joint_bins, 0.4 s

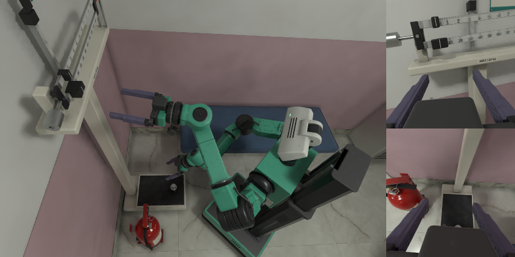R joints 78 -14 -108 74 44 -50 68, 472 276 635, 46 45 -76, 68 -73 -2, 80. L joints 3 135 29 95 62 -60 68, 514 409 1273, 84 54 0, 54 -84 0, 80. Torso joints 500. Camera 119 592 1750, 33 -46 -82, -74 -67 8

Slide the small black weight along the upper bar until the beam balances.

128 128 128 128 128 128 128 255 129 127 127 129 128 128 128 255 157
